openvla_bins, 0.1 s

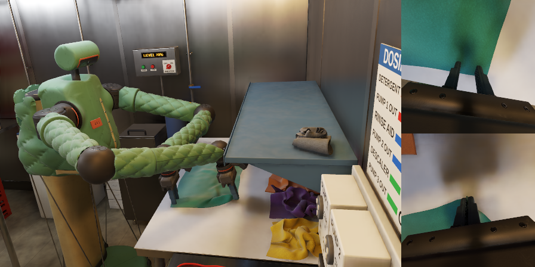R 147 259 1364, 34 90 26, -22 34 -91, 3. L -109 280 1394, 18 93 33, -18 36 -91, 30. Base. Camera 1646, -8 -94 -34

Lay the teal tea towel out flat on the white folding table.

130 128 127 128 127 127 2 128 128 128 128 128 128 71 128 128 128
